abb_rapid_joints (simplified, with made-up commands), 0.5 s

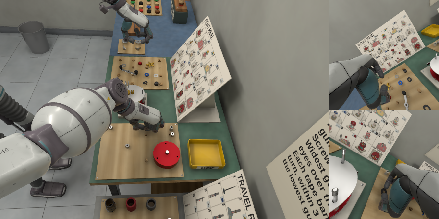R joints 76 43 -101 103 25 -62 89, 665 -145 15, 1 0 -100, 100 -9 1, 6, tips 24 39 133, 26 75 136, 9 55 81. L joints 59 57 -64 119 36 -72 61, 626 224 169, 0 0 -100, -100 1 0, 12, tips 24 -36 133, 26 -81 136, 8 -55 93. Torso joints 558. Base. Camera 643 -603 728, 11 62 -78, 99 -7 8
T_ROB_R: MoveAbsJ [76.2,43.1,-101.4,103.0,25.3,-62.0,89.3], v10, fine, tool0;
T_ROB_R: g_MoveTo 6.4;
T_ROB_R: Set_thumb [24.5,38.5,133.2];
T_ROB_R: Set_index [26.4,75.5,135.7];
T_ROB_R: Set_middle [8.8,55.2,81.0];
T_ROB_L: MoveAbsJ [58.9,57.4,-64.4,119.1,35.7,-71.8,61.0], v10, fine, tool0;
T_ROB_L: g_MoveTo 11.8;
T_ROB_L: Set_thumb [23.8,-35.5,133.4];
T_ROB_L: Set_index [26.5,-80.9,135.8];
T_ROB_L: Set_middle [8.4,-54.6,92.6];
Set_torso [558.5];
Set_base [0.0,0.0,0.0];

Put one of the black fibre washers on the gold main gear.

T_ROB_R: MoveAbsJ [82.4,44.9,-103.3,109.5,31.2,-55.7,75.3], v150, fine, tool0;
T_ROB_R: g_MoveTo 3.3;
T_ROB_R: Set_thumb [24.5,40.6,132.2];
T_ROB_R: Set_index [27.4,73.5,133.8];
T_ROB_R: Set_middle [8.8,54.2,84.0];
T_ROB_L: MoveAbsJ [58.8,57.3,-64.5,119.0,35.7,-71.7,61.0], v10, fine, tool0;
T_ROB_L: g_MoveTo 12.0;
T_ROB_L: Set_thumb [23.9,-35.6,133.5];
T_ROB_L: Set_index [26.5,-81.0,135.8];
T_ROB_L: Set_middle [8.4,-54.6,92.8];
